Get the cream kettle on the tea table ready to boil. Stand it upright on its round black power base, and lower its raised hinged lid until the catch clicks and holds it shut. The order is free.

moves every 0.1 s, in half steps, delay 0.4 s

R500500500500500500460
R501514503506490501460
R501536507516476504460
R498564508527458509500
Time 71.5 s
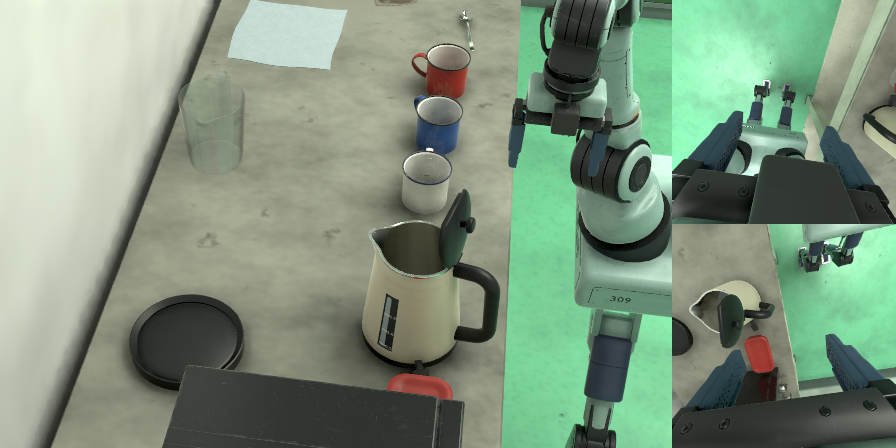C545 R574750533500600500599500486094e599723595 L638763501500600500401500514094e690730548

R491586504537444512500
R479596497543434513500
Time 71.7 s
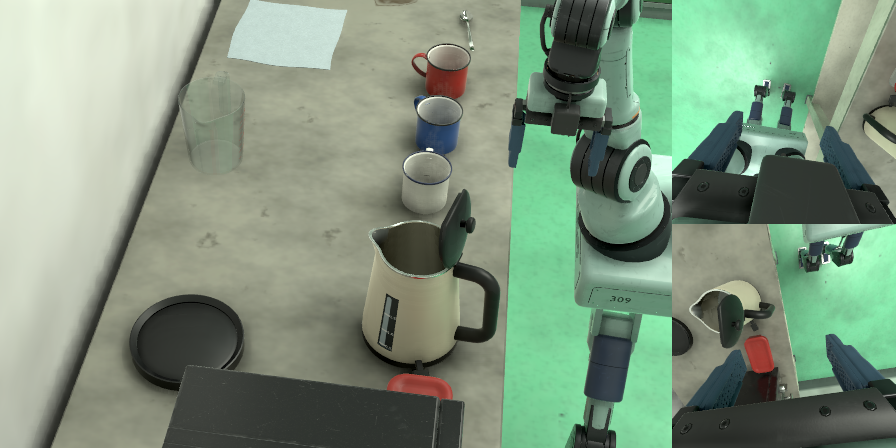C545 R574750533500600500599500486094e599723595 L638763501500600500401500514094e690730548

R463598488545430514460
R445590476547428515460
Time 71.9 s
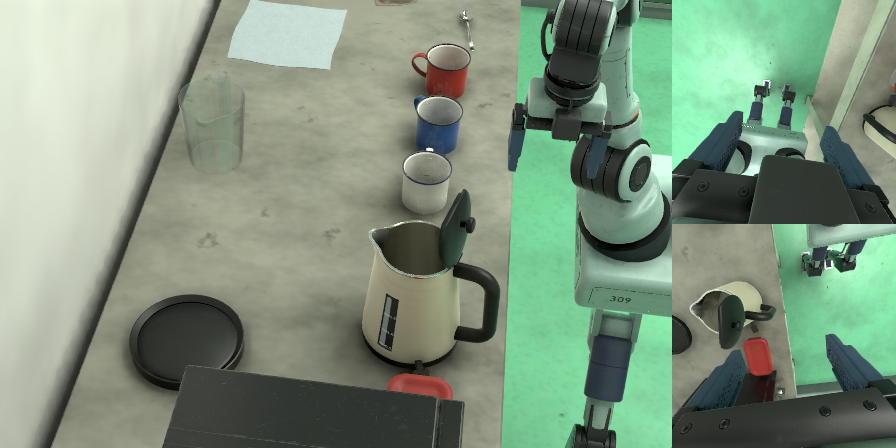C545 R574751533499600502599501490094e599723595 L638763501500600500401500514094e690730548

R430576462547428515473
R424558456545432514500
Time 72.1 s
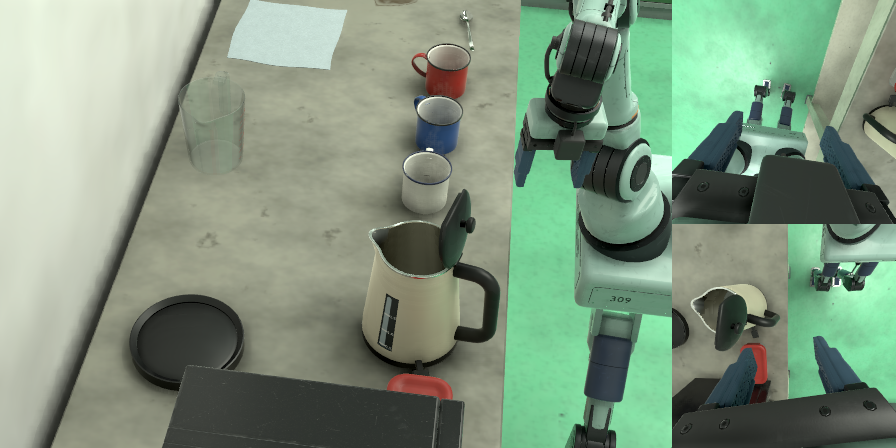C545 R573759534494599514600505508054e598724595 L638763501500600500401500514094e690730548

R426540456539440513500
R442524465529456510500
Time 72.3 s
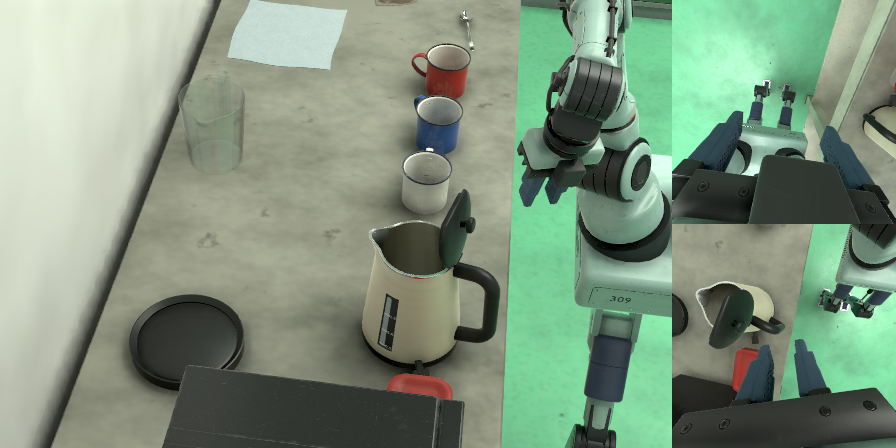C545 R570767533487596524596506527015e595724592 L638763501500600500401500514094e690730548

R465512477
hold
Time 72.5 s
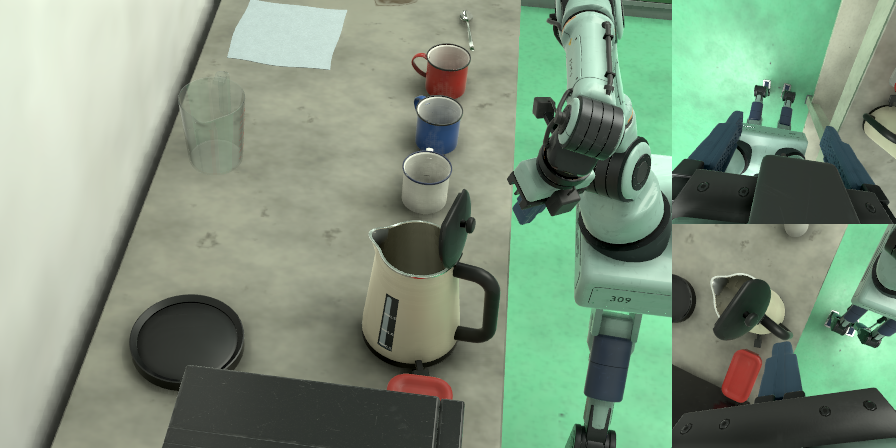C545 R567772531481593531591505541000e591726586 L638763501500600500401500514094e690730548

hold
R498500499500498500500
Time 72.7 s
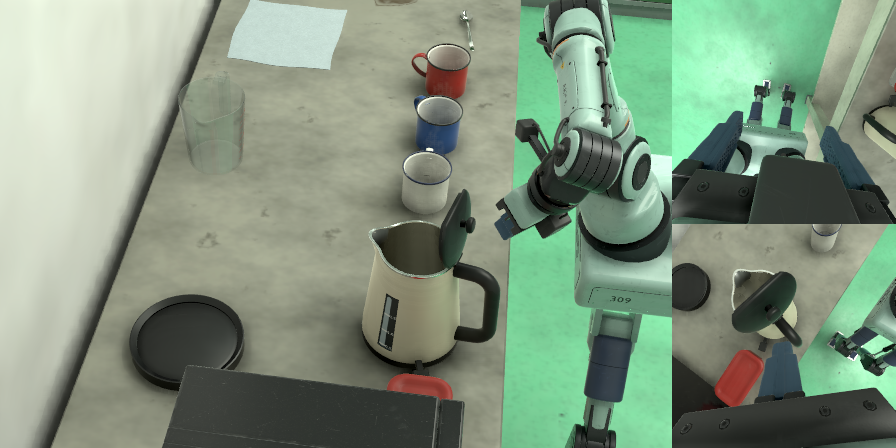C545 R560775527472588537582502557000e587728580 L638763501500600500401500514094e690730548

hold
hold
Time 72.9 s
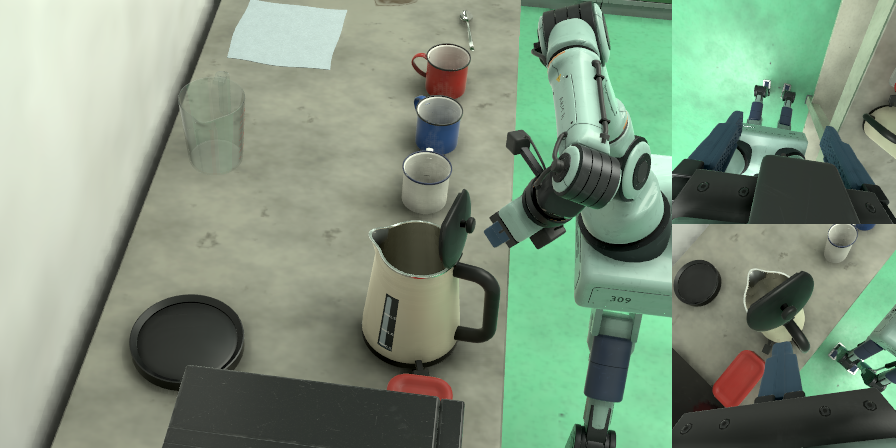C545 R556777525466585540576500565000e584730576 L638763501500600500401500514094e690730548

R498502503
R483508513
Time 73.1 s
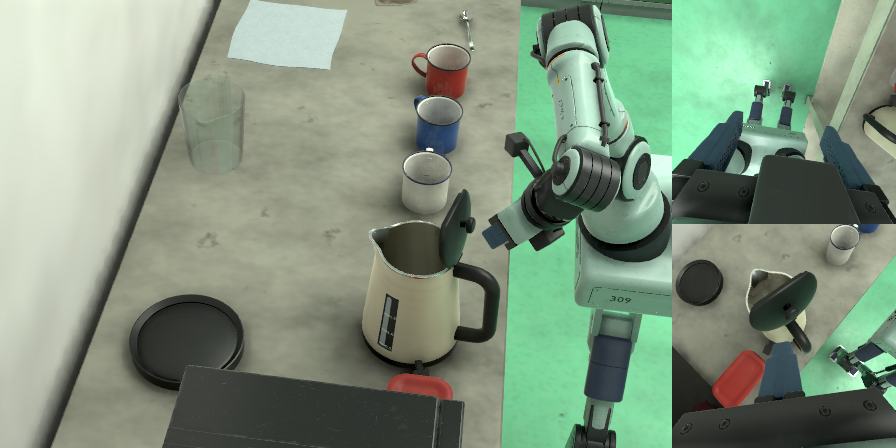C545 R556777525465585540575500566000e584730576 L638763501500600500401500514094e690730548

R464516523
R444524533
R434528536
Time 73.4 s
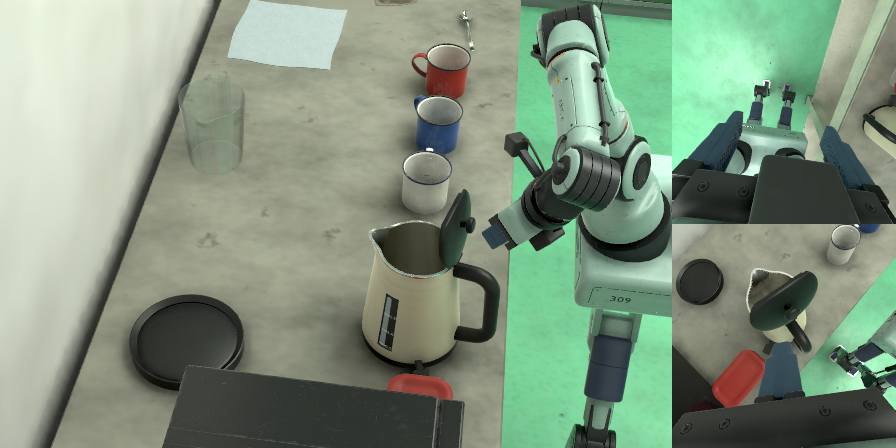C545 R556777524465585540575500566000e584730576 L638763501500600500401500514094e690730548

R426530541498500499500
R423530539
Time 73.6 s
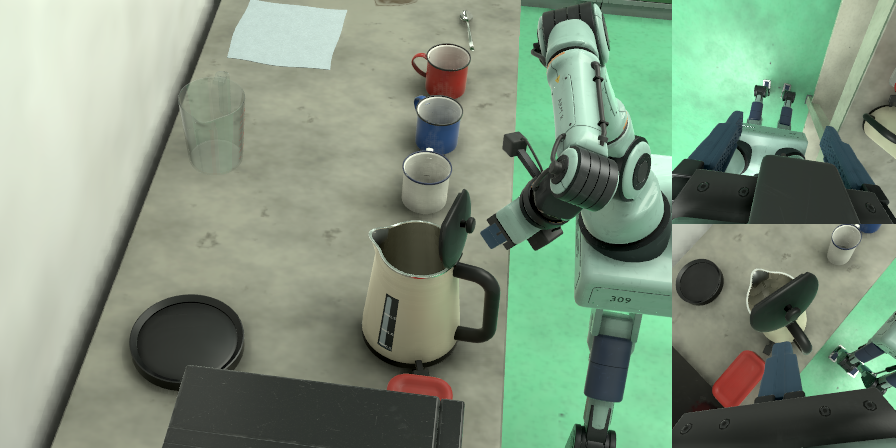C545 R555777525465585540575500566000e584730576 L638763501500600500401500514094e690730548

R423534539497500498500
R424540537495500497500
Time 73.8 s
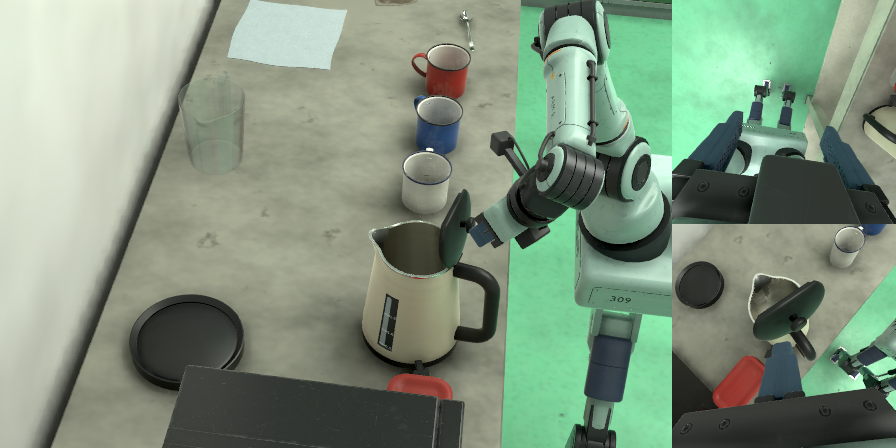C545 R551779528465585540575500566000e585729578 L638763501500600500401500514094e690730548

R431552532495500497500
R441560526495500497500
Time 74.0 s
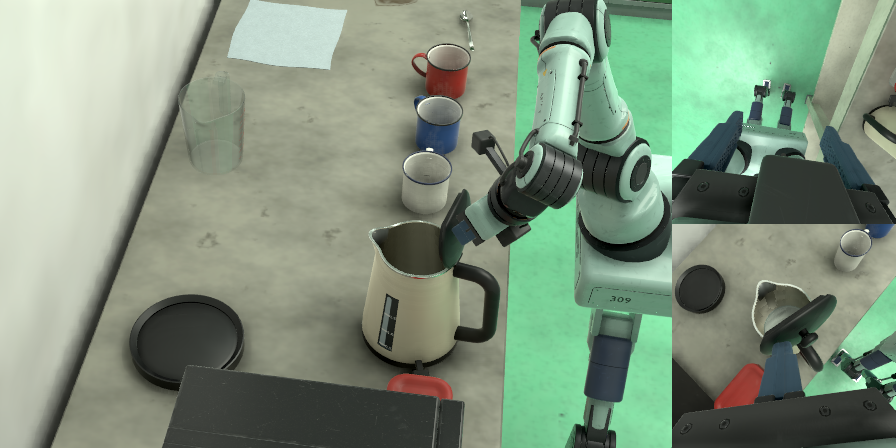C545 R546781530466585540575500566000e585729579 L638763501500600500401500514094e690730548

R454564520495500497500
R466562515495500497500
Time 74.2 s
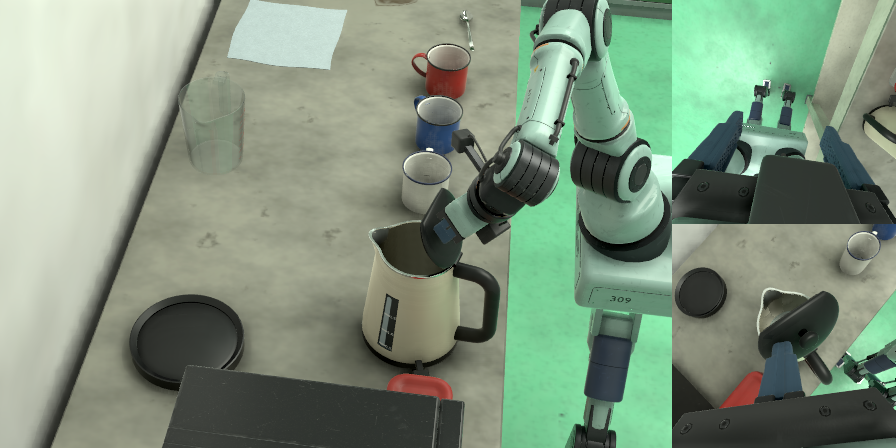C545 R539784534466586539575500566000e585728581 L638763501500600500401500514094e690730548

R476554509
R485544505497500498500
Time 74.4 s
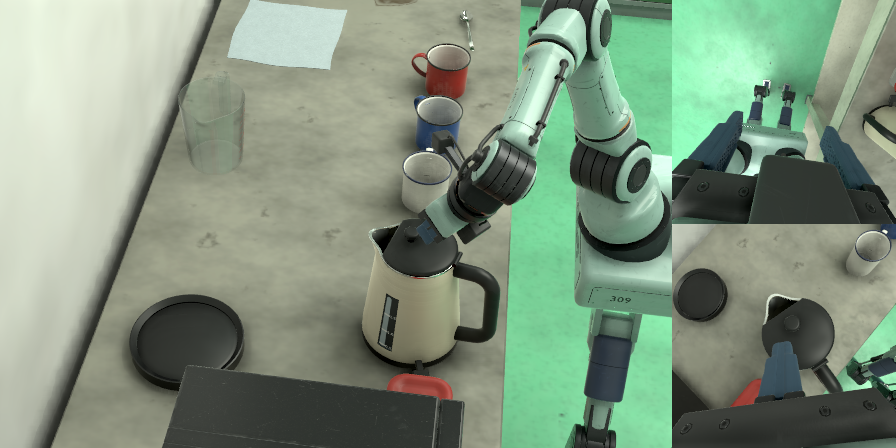C545 R535787536467586538575500566000e585728582 L638763501500600500401500514094e690730548

R494530503
hold
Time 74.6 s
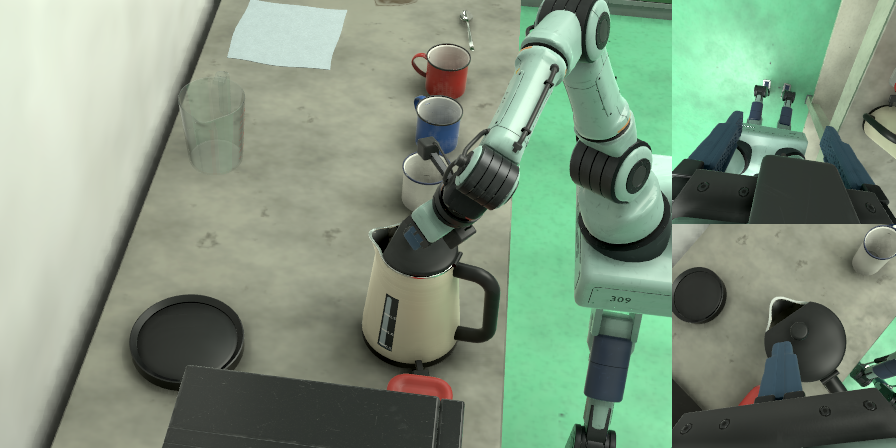C545 R530793538468587537575500566000e584729581 L638763501500600500401500514094e690730548

hold
R499506502
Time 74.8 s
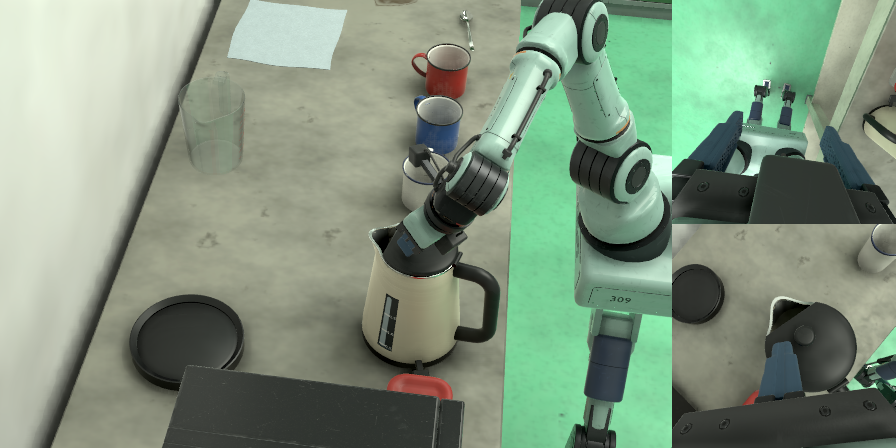C545 R528797539468588536575500566000e584729581 L638763501500600500401500514094e690730548

hold
hold
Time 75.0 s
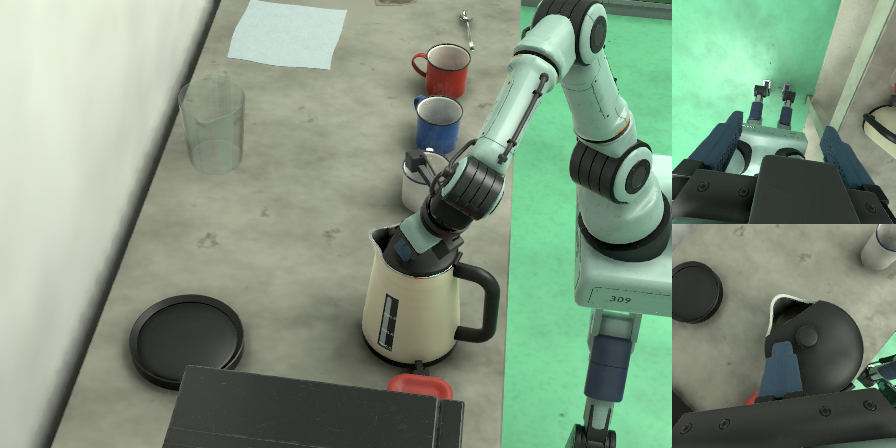C545 R528800539469588535575501566000e583729581 L638763501500600500401500514094e690730548

R515490495
R531476486
R562472468
R585476452
R605494438
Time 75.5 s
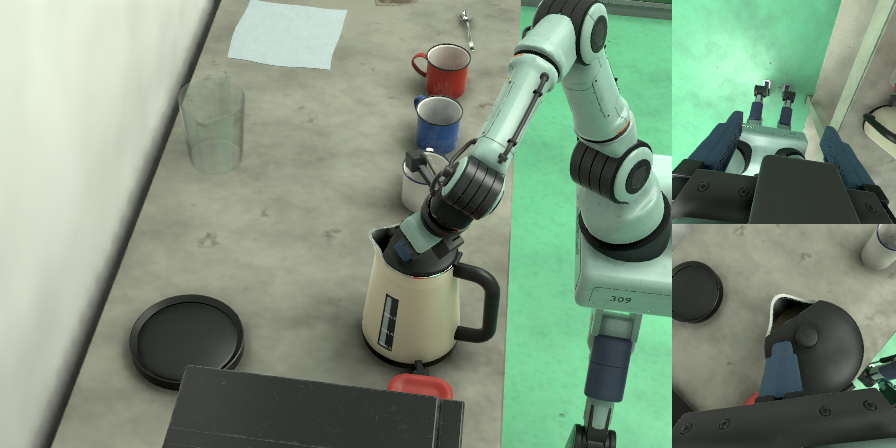C545 R528800539469588535575501566000e583729581 L638763501500600500401500514094e690730548

R611512434
R596540444
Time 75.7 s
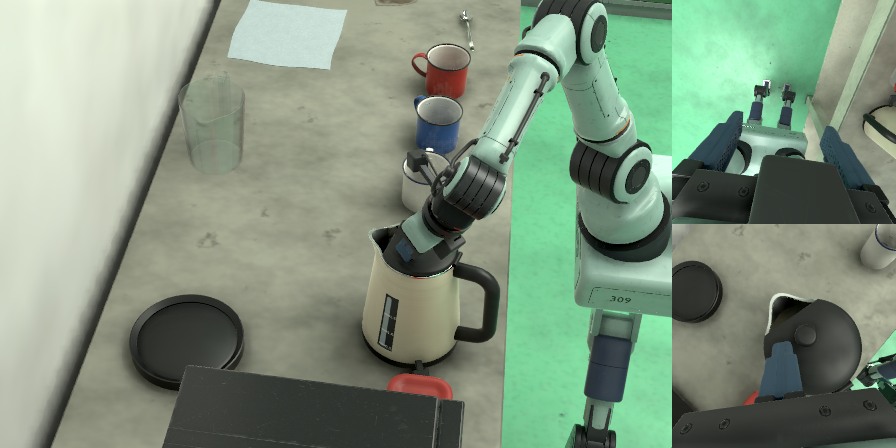C545 R529799538469588535575501566000e584729581 L638763501500600500401500514094e690730548

R576564463
R555574492
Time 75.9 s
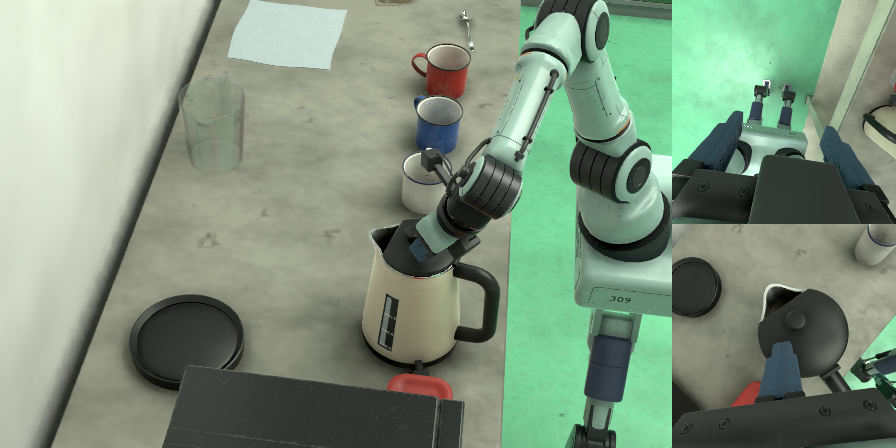C545 R535796535469588535575501566000e584729581 L638763501500600500401500514094e690730548

R542566519
R538544547
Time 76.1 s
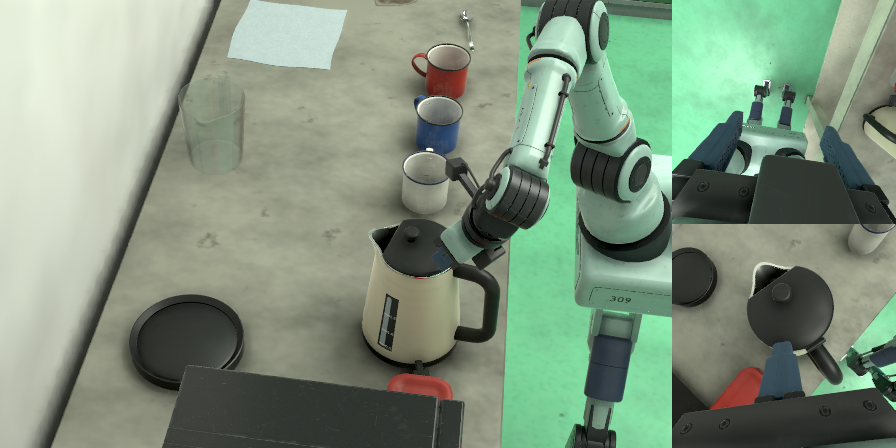C545 R541796531469588535575501566000e584729579 L638763501500600500401500514094e690730548

R538524567
R537510581
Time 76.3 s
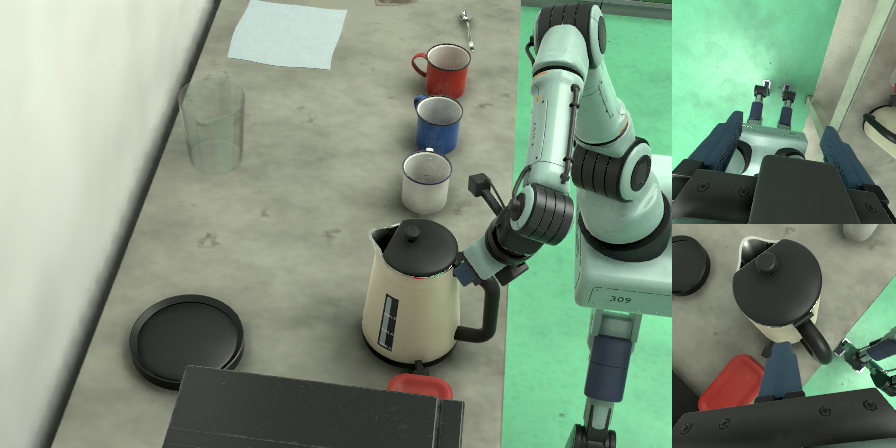C545 R550801526468588535575501566000e583730577 L638763501500600500401500514094e690730548

R532508590
R525504593e559474570
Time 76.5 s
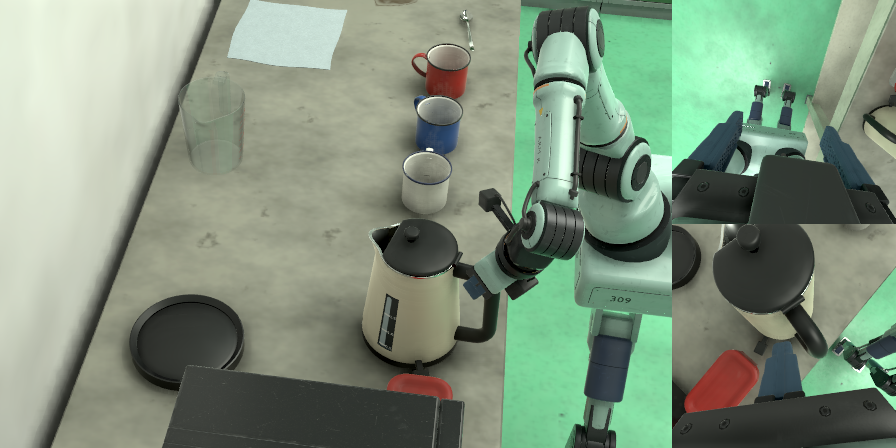C545 R553807527468588535575500566000e583730576 L638763501500600500401500514094e690730548

R517502595
R509500593
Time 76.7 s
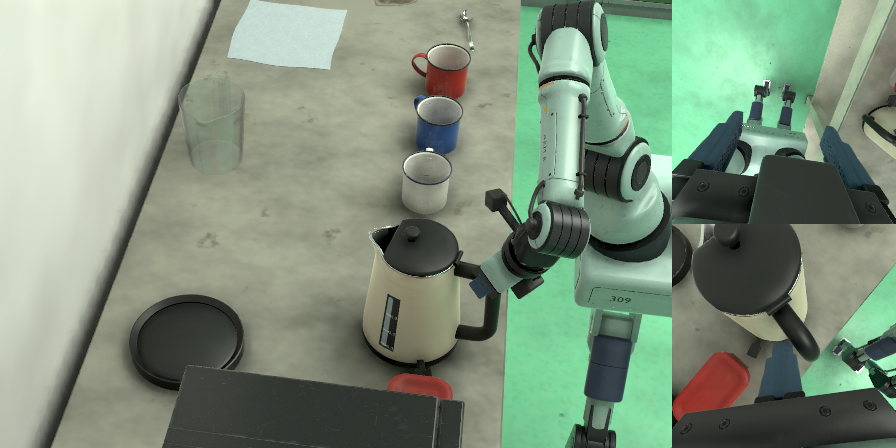C545 R555809529468588535575501566000e585729579 L638763501500600500401500514094e690730548

R503500592
R498498584
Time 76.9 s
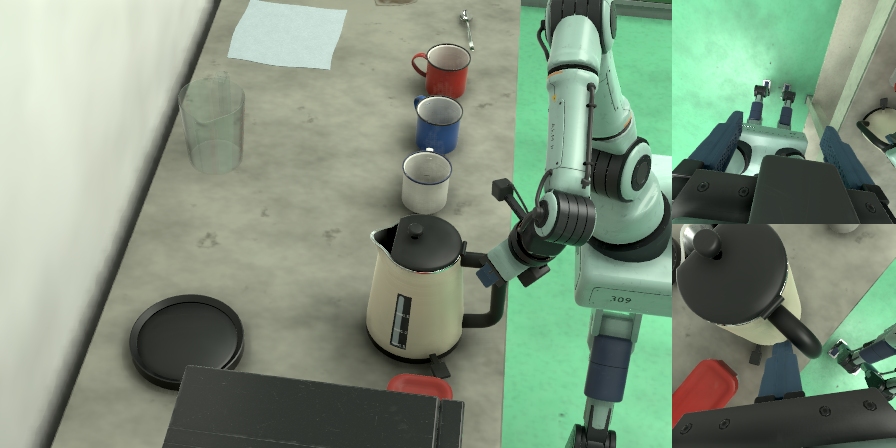C545 R559809537468588535575501566000e588727584 L638763501500600500401500514094e690730548

R497498570
R503494532506504506500
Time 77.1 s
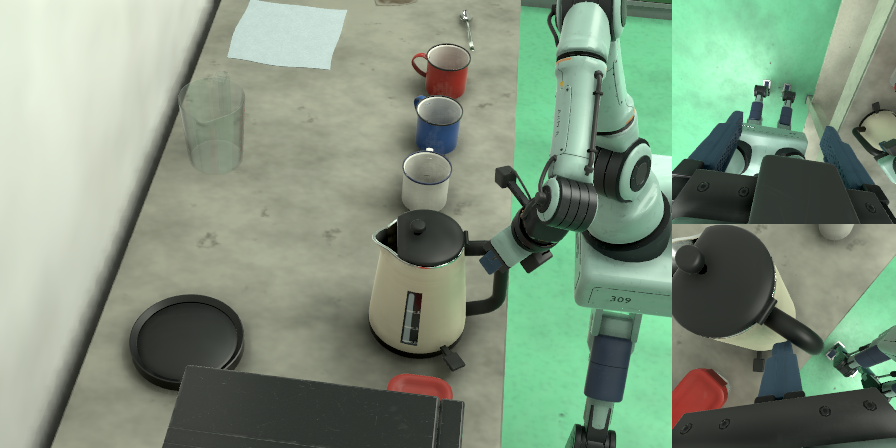C545 R561810544469588535575501566000e593725590 L638763501500600500401500514094e690730548

R511490497512510511500
R517496478520516518500
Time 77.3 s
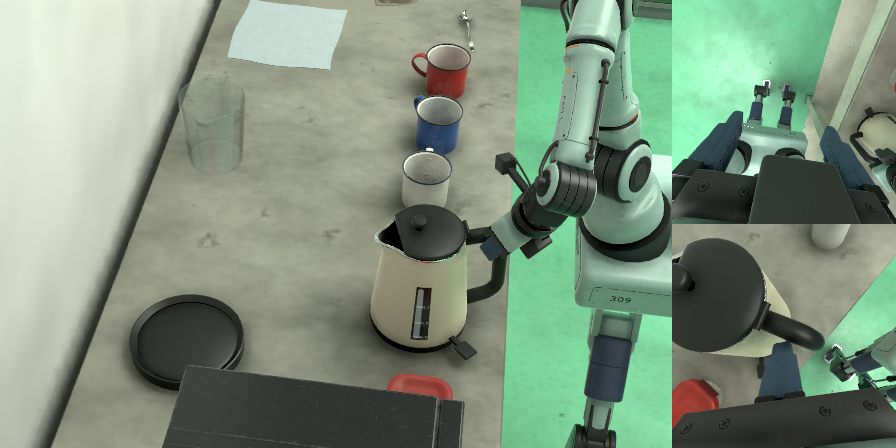C545 R561810552469588535575501566000e598723595 L638763501500600500401500514094e690730548

R520506477526522524500
R519518488527526529500
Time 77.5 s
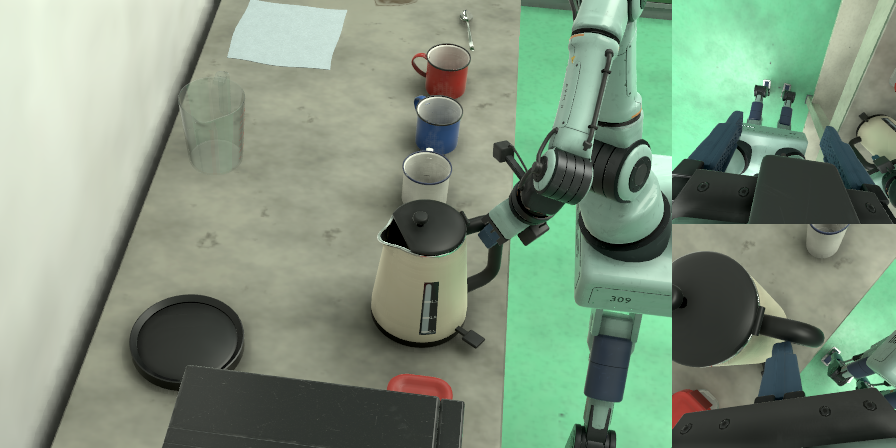C545 R561810558469589534575501566000e602723600 L638763501500600500401500514094e690730548

R518524497528528532540
R517526503530528533540
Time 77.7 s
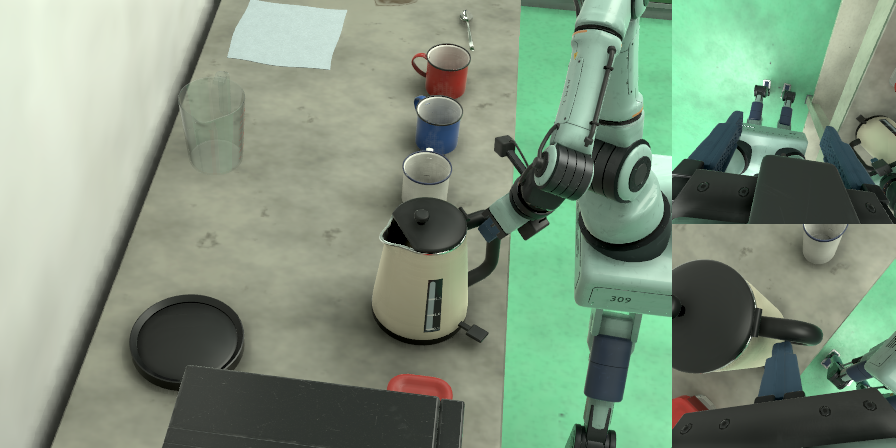C545 R561810559468588536576501565000e602723600 L638763501500600500401500514094e690730548

R516526504530528533540
R512524507530528533534
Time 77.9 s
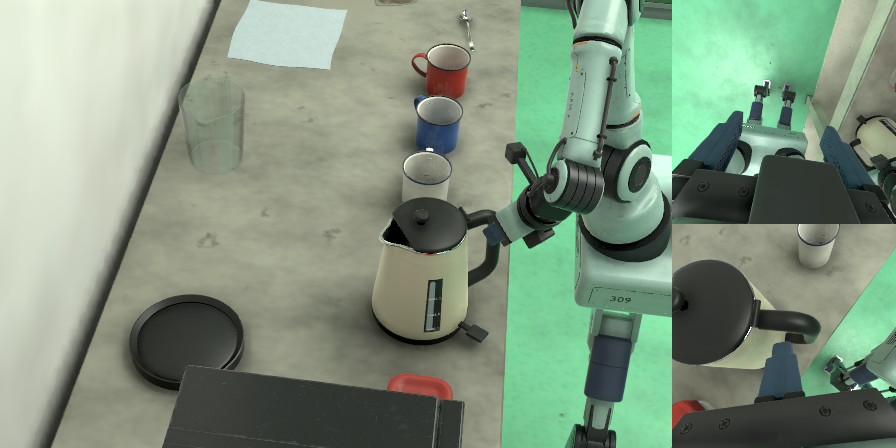C545 R563809557465583544579501561000e598723595 L638763501500600500401500514094e690730548

R508524509530526533500
R506524510528526532500
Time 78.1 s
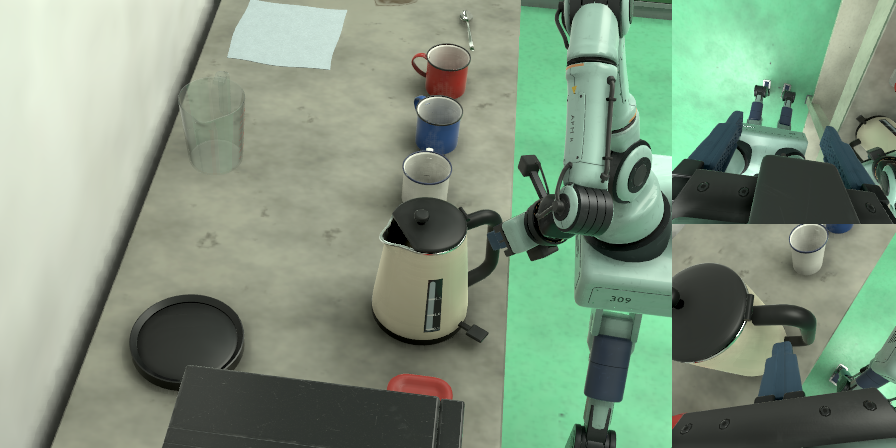C545 R565811556462576553584504555000e593725588 L638763501500600500401500514094e690730548

R504524509527524529500
R502522508525522526500
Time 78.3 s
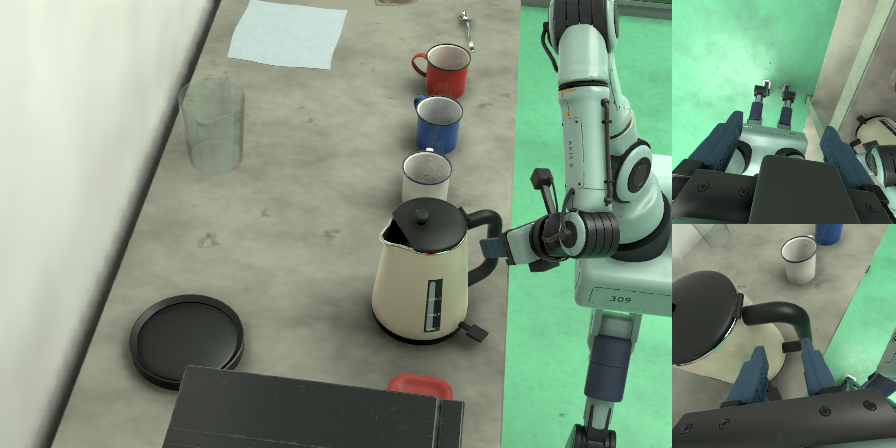C545 R566813557460568562587507549040e587728580 L638763501500600500401500514094e690730548

R503518506520520521500
R501512505514514515500
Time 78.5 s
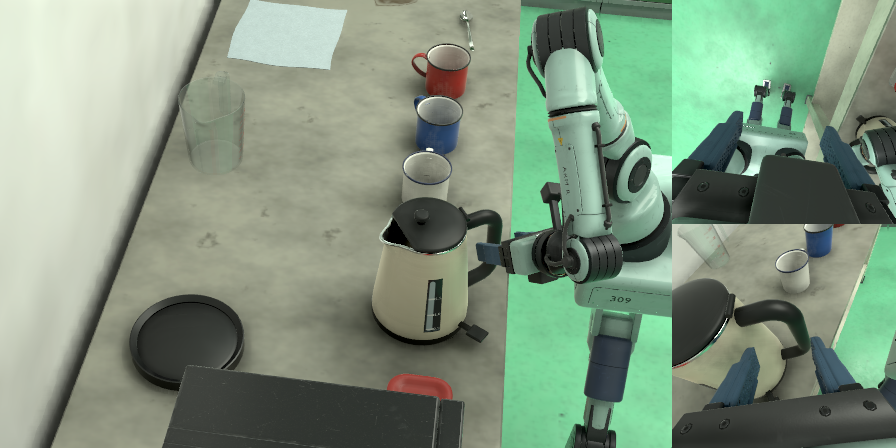C545 R567815557460559570590511543061e581732573 L638763501500600500401500514094e690730548

hold
hold
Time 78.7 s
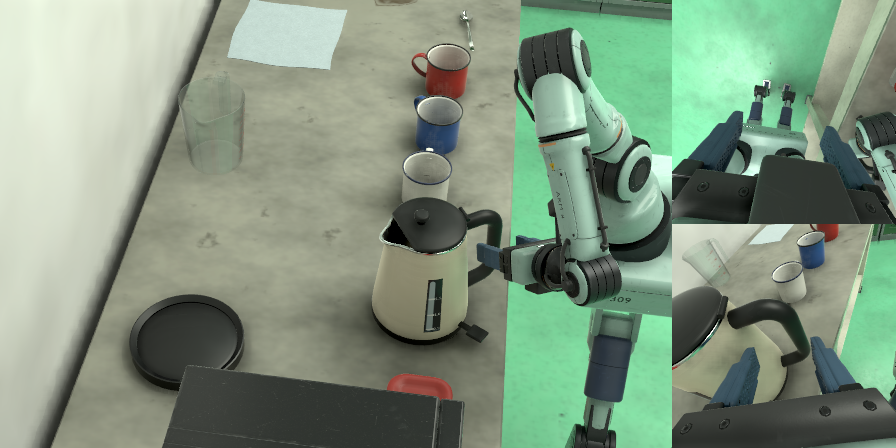C545 R567816558460553575591514539061e576736567 L638763501500600500401500514094e690730548

hold
hold
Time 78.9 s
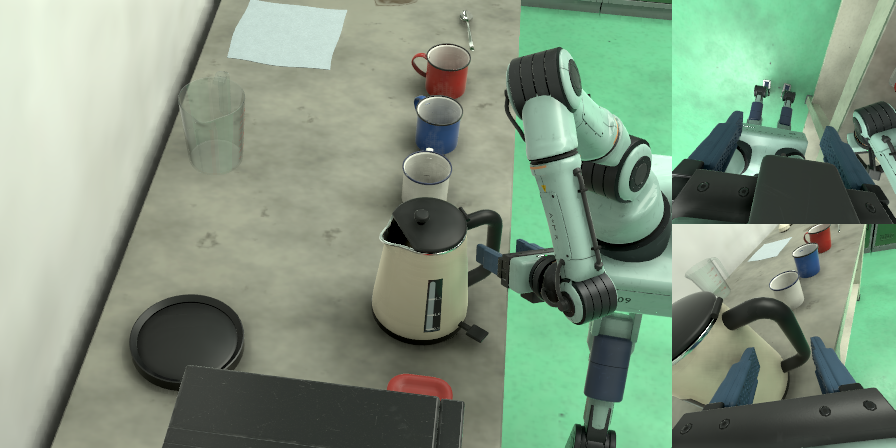C545 R567818559462543582592519533061e573741562 L638763501500600500401500514094e690730548

R505512519
R507524541498502499500
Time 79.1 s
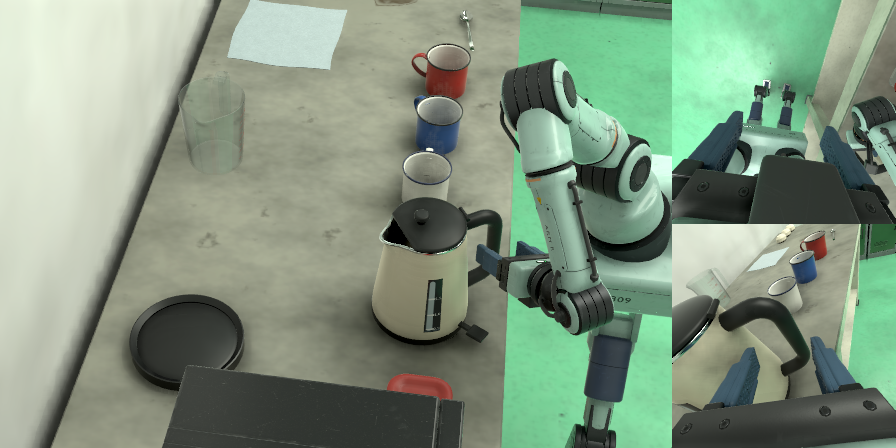C545 R567819559463540584593521531061e572743560 L638763501500600500401500514094e690730548

R497534563
R483536573
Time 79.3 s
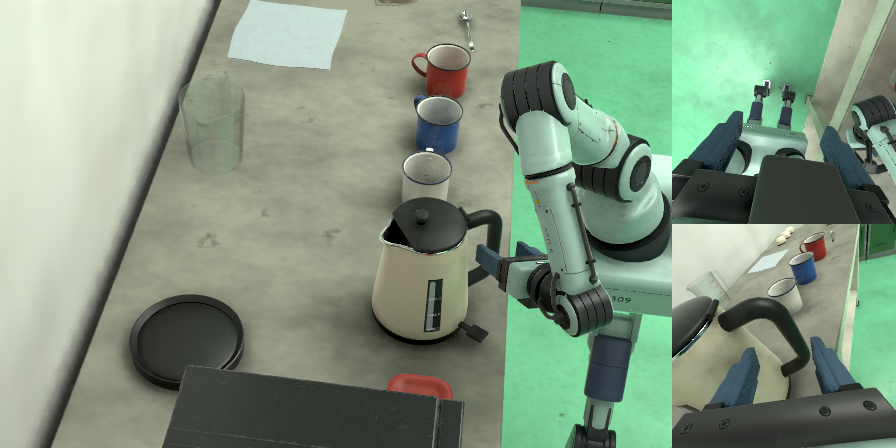C545 R567819559463539584593521531061e572743560 L638763501500600500401500514094e690730548

R474536575500502500500
R471532571499504502500
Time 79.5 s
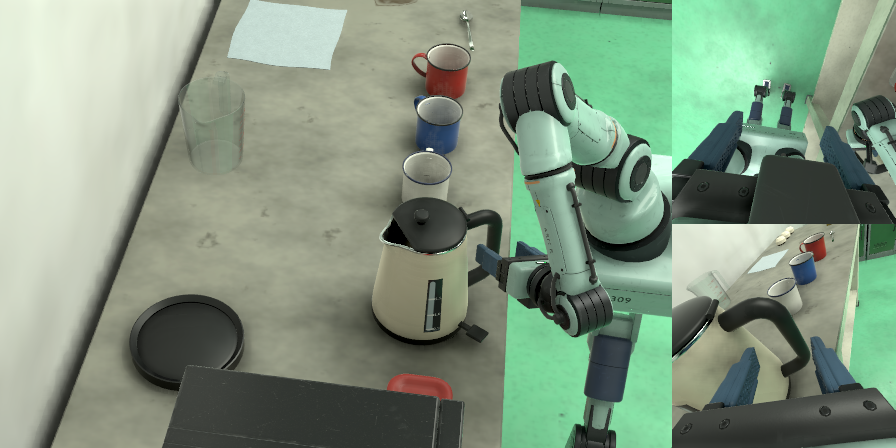C545 R567819559463539584593521531061e572743560 L638763501500600500401500514094e690730548

R477520552496506511500
R486508533491510520500
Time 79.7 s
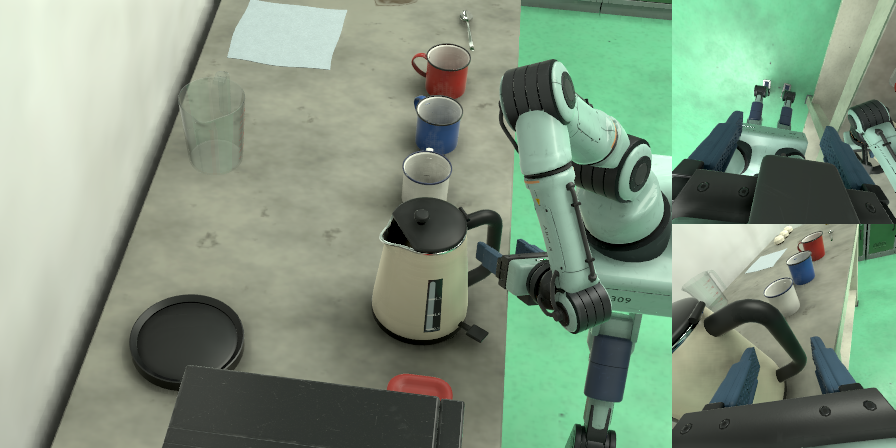C545 R568822564463539584593521530061e572743561 L638763501500600500401500514094e690730548

R493498517488512525500
R496494507487512527495
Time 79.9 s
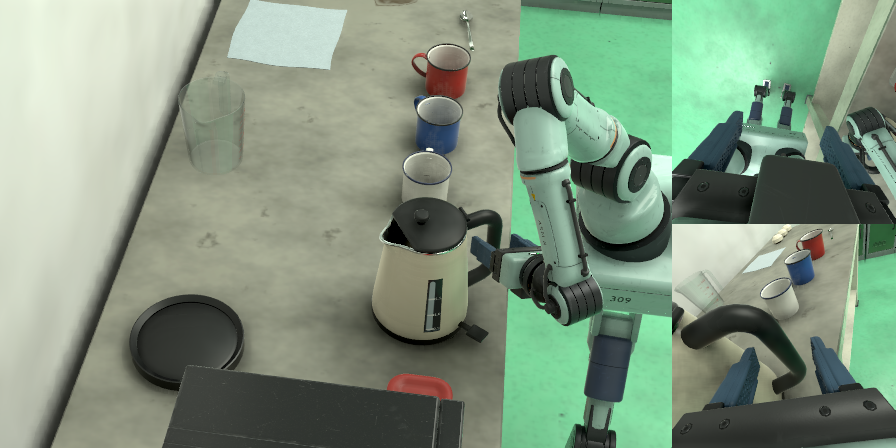C545 R566825569464540584593521530061e571742562 L638763501500600500401500514094e690730548

R498492503489514528500
R500490500488514530492
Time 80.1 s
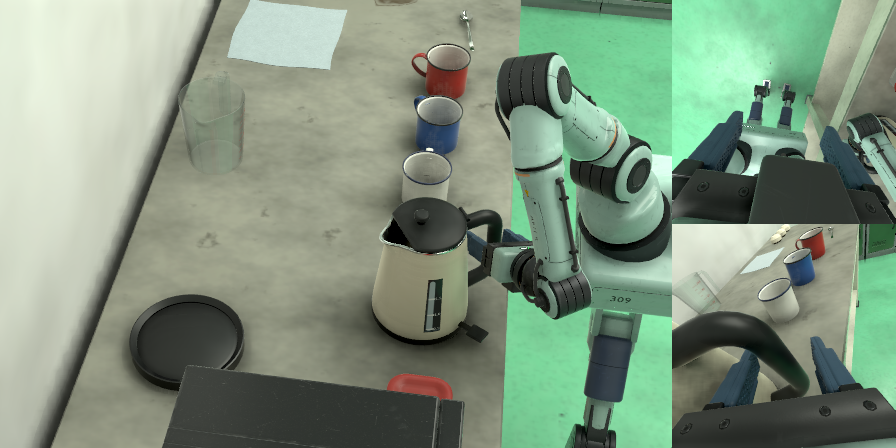C545 R564827574464539585593522529061e571741564 L638763501500600500401500514094e690730548

R500490500491512525500
R500492500493508517492
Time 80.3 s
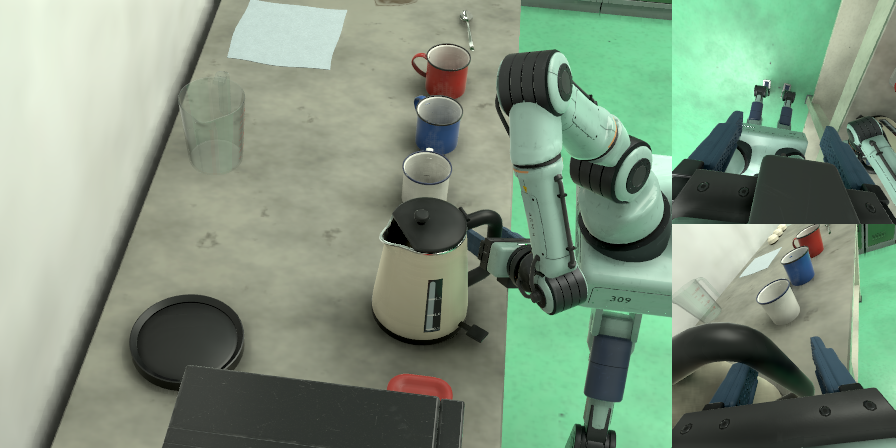C545 R563827576464540585592529525061e571741565 L638763501500600500401500514094e690730548

R500494500
R498492499
